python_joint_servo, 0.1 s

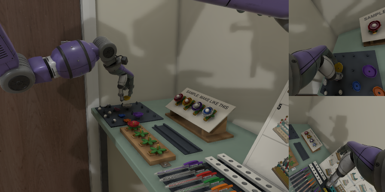R joints 89 43 -38 115 64 -102 35, 493 -163 372, 0 0 -100, 95 30 0, 96, tips 15 -12 123, 21 106 124, 4 106 125, -13 107 122. L joints 36 33 -3 93 14 -75 32, 531 395 68, 1 0 -100, -88 -48 -1, 22, tips 15 -20 125, 15 -71 125, 7 -44 73, -10 -40 64. Torso joints 480. Base. Camera 83 -458 339, 51 82 -27, 85 -53 1
right.servo_j([1.546, 0.759, -0.655, 2.005, 1.120, -1.775, 0.606])
right.gripper.move(0.096)
right.move_thumb(0.015, -0.012, 0.123)
right.move_index(0.021, 0.106, 0.124)
right.move_middle(0.004, 0.106, 0.125)
right.move_ring(-0.013, 0.107, 0.122)
left.servo_j([0.623, 0.576, -0.045, 1.622, 0.251, -1.306, 0.563])
left.gripper.move(0.022)
left.move_thumb(0.015, -0.020, 0.125)
left.move_index(0.015, -0.071, 0.125)
left.move_middle(0.007, -0.044, 0.073)
left.move_ring(-0.010, -0.040, 0.064)
torso.move(0.480)
base.move(0.000, 0.000, 0.000)

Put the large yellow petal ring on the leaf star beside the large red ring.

left.servo_j([0.578, 0.514, -0.092, 1.761, 0.166, -1.402, 0.645])
left.gripper.move(0.020)
left.move_thumb(0.015, -0.022, 0.124)
left.move_index(0.015, -0.070, 0.125)
